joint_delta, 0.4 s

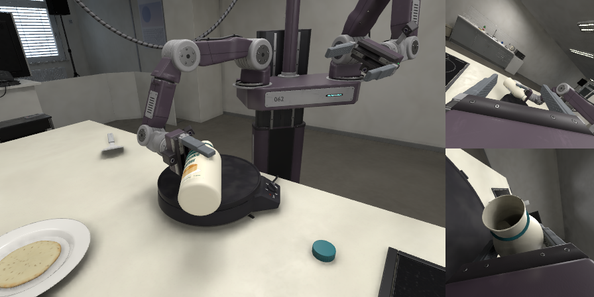R joints 61 80 77 81 88 -63, 470 -394 1010, 80 60 -9, 12 -2 99, 86. L joints 6 23 147 108 83 33, 392 -26 1228, 43 -90 -7, -82 -42 40, 110. Torso joints 772. Camera 1009 -428 1301, -91 11 -40, 14 99 -4

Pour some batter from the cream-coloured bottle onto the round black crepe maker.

R503527478514540452490 L501500501500501499500
